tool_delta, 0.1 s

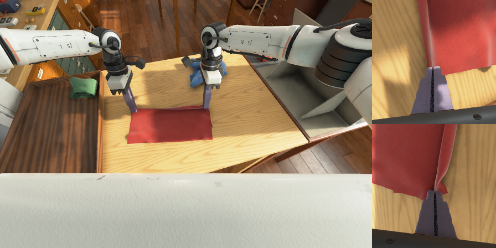R 85 480 372, 1 98 -21, -9 21 97, 2. L -221 485 355, 2 98 -21, 8 -21 -97, 2. Base. Head 0 60. Camera 509, 0 87 50, 100 0 0

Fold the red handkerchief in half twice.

R499512503500499500498 L500494503500499500498 B500500500
